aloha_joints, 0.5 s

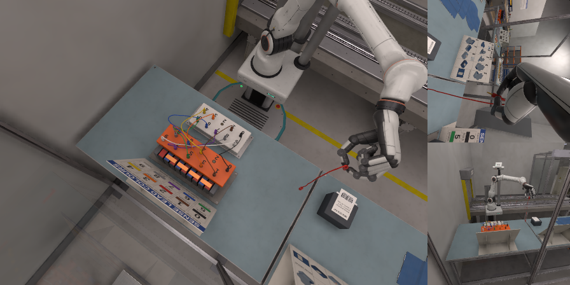R joints -55 6 88 141 -53 -158, 571 428 442, 65 -36 -67, 55 83 9, 0, tips 26 51 155, 26 77 157, 9 64 89, -15 61 79, -31 60 72. Torso joints 525. Base. Camera 943 160 1113, -32 -14 -94, -53 85 5
[-0.957, 0.102, 1.541, 2.457, -0.930, -2.754, 0.00, 0.026, 0.051, 0.155, 0.026, 0.077, 0.157, 0.009, 0.064, 0.089, -0.015, 0.061, 0.079, -0.031, 0.060, 0.072, 0.525, 0.000, 0.000, 0.000]

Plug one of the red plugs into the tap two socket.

[-0.959, 0.105, 1.557, 2.439, -0.901, -2.745, 0.00, 0.028, 0.059, 0.151, 0.028, 0.069, 0.152, 0.009, 0.064, 0.088, -0.015, 0.062, 0.078, -0.031, 0.060, 0.072, 0.525, 0.000, 0.000, 0.000]
